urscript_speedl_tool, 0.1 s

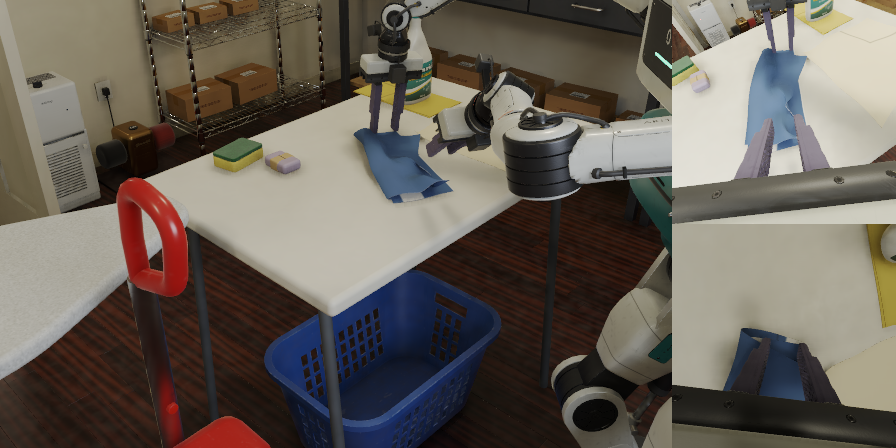R 89 661 1529, -10 99 7, 94 7 33, 40. L 179 582 1234, -28 65 70, 94 5 33, 30. Camera 687, -2 51 86, 100 3 0

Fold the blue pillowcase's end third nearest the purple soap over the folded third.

speedl(in_tool([-0.004, 0.003, 0.017, 0.00, 0.00, 0.00]), a=5) # right
rq_move(180) # right
speedl(in_tool([-0.001, -0.003, 0.000, 0.00, 0.00, 0.00]), a=5) # left
rq_move(195) # left
